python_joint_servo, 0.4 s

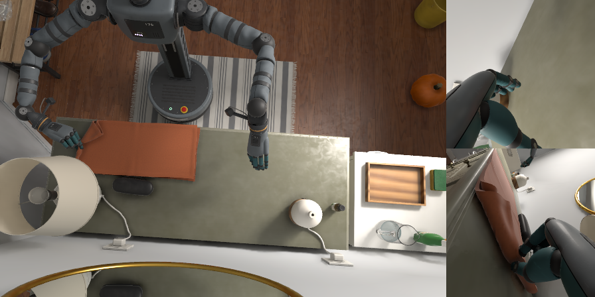R joints 57 60 -55 66 142 -61 -114, 551 -259 22, 58 34 -74, 1 91 43, 0, tips 14 38 125, 17 55 127, 6 45 63, -10 43 56, -22 42 51. L joints 98 70 -83 79 72 -67 -7, 532 455 113, 7 37 -93, -98 18 0, 96, tips 15 12 123, 21 -104 125, 4 -106 126, -13 -107 122, -28 -102 103. Torso joints 752. Camera 697 312 1259, -14 1 -99, -7 100 2
right.servo_j([0.992, 1.046, -0.961, 1.149, 2.473, -1.057, -1.991])
right.gripper.move(0.000)
right.move_thumb(0.014, 0.038, 0.125)
right.move_index(0.017, 0.055, 0.127)
right.move_middle(0.006, 0.045, 0.063)
right.move_ring(-0.010, 0.043, 0.056)
right.move_little(-0.022, 0.042, 0.051)
left.servo_j([1.718, 1.229, -1.452, 1.381, 1.253, -1.162, -0.131])
left.gripper.move(0.096)
left.move_thumb(0.015, 0.012, 0.123)
left.move_index(0.021, -0.104, 0.125)
left.move_middle(0.004, -0.106, 0.126)
left.move_ring(-0.013, -0.107, 0.122)
left.move_little(-0.028, -0.102, 0.103)
torso.move(0.752)

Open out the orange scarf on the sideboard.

right.servo_j([0.998, 1.042, -0.953, 1.105, 2.471, -1.095, -2.006])
right.gripper.move(0.001)
right.move_thumb(0.016, 0.033, 0.124)
right.move_index(0.016, 0.061, 0.125)
right.move_middle(0.006, 0.044, 0.075)
right.move_ring(-0.010, 0.040, 0.065)
right.move_little(-0.021, 0.040, 0.057)
left.move_index(0.021, -0.105, 0.125)
left.move_little(-0.028, -0.104, 0.103)
